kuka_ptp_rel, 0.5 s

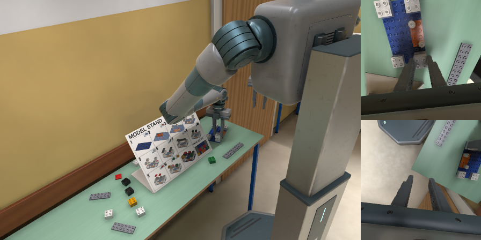R joints 48 48 -81 137 54 -94 141, 362 -201 209, 0 0 -100, 83 56 0, 39. L joints 42 15 -83 93 -136 86 21, 457 4 52, -1 1 -100, -83 -56 0, 30. Torso joints 916. Base. Camera -449 701 853, 76 -39 -52, -49 -87 -8

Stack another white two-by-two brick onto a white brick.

R: PTP_REL {A1 0.04, A2 -0.01, A3 0.02, A4 -0.12, A5 0.08, A6 0.04, A7 -0.09}
R: GRIP(38.9)
L: PTP_REL {A1 -0.41, A2 -0.02, A3 -0.23, A4 -1.25, A5 -0.32, A6 -1.12, A7 -0.66}
L: GRIP(0.0)
